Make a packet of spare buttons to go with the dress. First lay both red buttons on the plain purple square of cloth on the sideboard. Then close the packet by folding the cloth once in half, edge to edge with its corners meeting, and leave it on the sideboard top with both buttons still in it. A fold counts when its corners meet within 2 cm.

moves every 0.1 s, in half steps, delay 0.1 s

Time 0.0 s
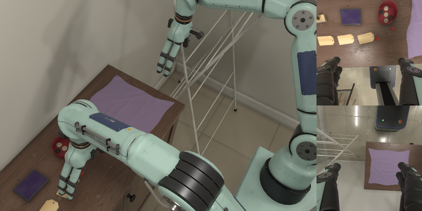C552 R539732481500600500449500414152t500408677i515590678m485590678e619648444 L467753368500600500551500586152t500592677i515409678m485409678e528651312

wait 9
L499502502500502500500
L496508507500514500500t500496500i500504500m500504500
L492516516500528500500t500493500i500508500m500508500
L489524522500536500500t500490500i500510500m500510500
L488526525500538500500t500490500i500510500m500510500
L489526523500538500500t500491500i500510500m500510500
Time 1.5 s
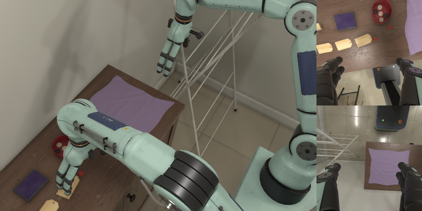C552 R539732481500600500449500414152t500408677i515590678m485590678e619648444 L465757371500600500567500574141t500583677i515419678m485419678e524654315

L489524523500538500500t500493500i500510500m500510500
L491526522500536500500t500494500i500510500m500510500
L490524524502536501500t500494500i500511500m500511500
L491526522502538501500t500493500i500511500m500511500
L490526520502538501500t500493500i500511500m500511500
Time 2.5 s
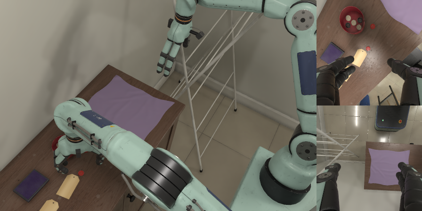C552 R539732481500600500449500414152t500408677i515590678m485590678e619648444 L460771382500600500599500515083t500559677i515453677m485453677e515668323

L495528515500538500500t500491500i500510485m500510485
L496532513500538500500t500490496i500510490m500510490
L496534513500538500500t500490490i500504494m500504494
L496536513500538500500t500490486i500503498m500503498
L495534511502534501500t500490486i500504499m500504499
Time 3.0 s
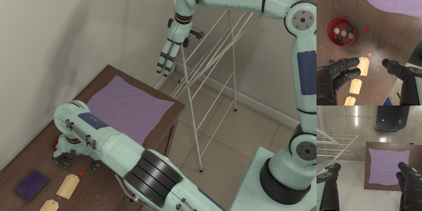C552 R539732481500600500449500414152t500408677i515590678m485590678e619648444 L459779386501600500598499480053t500543670i515468660m485468660e511674326

L497536510502522501500t500490491i500503500
L499536506502510501500t500495501m500502500
L500524504t500497503i500506498m500506498
Lt500504499i500501500m500501500
Lt500500497m500499501
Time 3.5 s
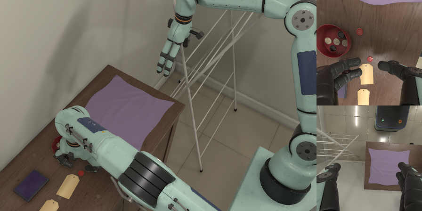C552 R539732481500600500449500414152t500408677i515590678m485590678e619648444 L458787388500600500594500466037t500532662i515473659m485473659e509678327

L501498498t500496497m500499501
Lt500496499m500499500
L501508498m500499500
L502522496i500499500
L504538497e488518501
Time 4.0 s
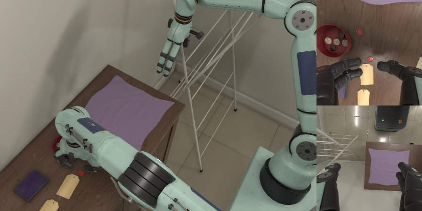C552 R539732481500600500449500414152t500408677i515590678m485590678e619648444 L458788388500600501594500467036t500530659i515472660m485471660e509679327

L505548498e488522503
L505546498e489522504
L502534496e492516503
L501520498e495510502
Le497504501
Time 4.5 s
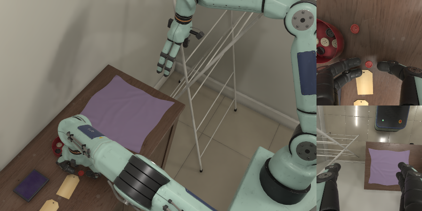C552 R539732481500600500449500414152t500408677i515590678m485590678e619648444 L459798387500600500594500467037t500530659i515471660m485471660e506683327

hold
hold
Lt500496500i500503500m500503501
Lt500495500i500505500m500504501
Lm500504501
Lt500497500i500505500m500504500
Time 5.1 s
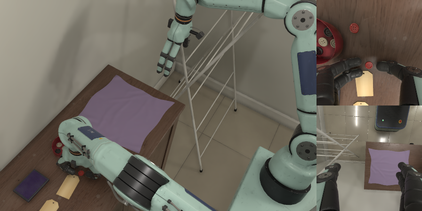C552 R539732481500600500449500414152t500408677i515590678m485590678e619648444 L459798387500600501594500467030t500527658i515474660m485474660e506683327

Lt500498500i500505500m500505500
Lt500498500i500505500
L500502500t500497500i500505500m500504501
Lt500496500i500505500m500504501
Lt500496500i500505500m500504501
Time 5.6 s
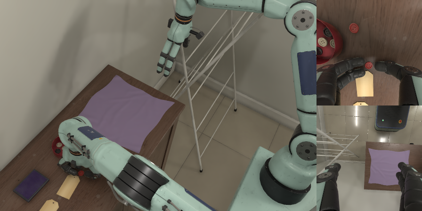C552 R539732481500600500449500414152t500408677i515590678m485590678e619648444 L459798387500600501594500467020t500523659i515481660m485480659e506683327

Lt500496500i500505500m500504501
Lt500496500i500505500m500504501
Lt500496500i500505500m500504501
Lt500496500i500505500m500504501
Lt500501499i500505500m500499500
